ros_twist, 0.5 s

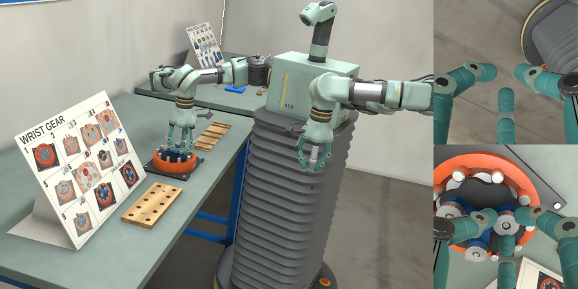R 459 -259 77, 0 0 -100, 91 41 0, 20, tips 0 -18 146, 17 8 147, -14 9 146. L 409 166 141, 0 0 -100, -16 -99 0, 21, tips 0 18 146, 16 -9 147, -16 -9 147. Base. Camera 1569 496 676, -80 -45 -39, -53 84 11

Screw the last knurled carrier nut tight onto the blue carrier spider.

right_twist: {linear: {x: 0.000, y: 0.000, z: -0.002}, angular: {x: -0.01, y: 0.00, z: 0.86}}
right_gripper: {position: 0.027}
right_thumb: {thumb_x: 0.000, thumb_y: -0.032, thumb_z: 0.012}
right_index: {index_x: 0.037, index_y: 0.025, index_z: 0.017}
right_middle: {middle_x: -0.026, middle_y: 0.020, middle_z: 0.013}
left_twist: {linear: {x: 0.000, y: 0.000, z: 0.000}, angular: {x: 0.00, y: 0.00, z: 0.00}}
left_gripper: {position: 0.021}
left_thumb: {thumb_x: 0.000, thumb_y: 0.000, thumb_z: 0.000}
left_index: {index_x: 0.000, index_y: 0.000, index_z: 0.000}
left_middle: {middle_x: 0.000, middle_y: 0.000, middle_z: 0.000}
cmd_vel: {linear: {x: 0.000, y: 0.000}, angular: {z: 0.000}}
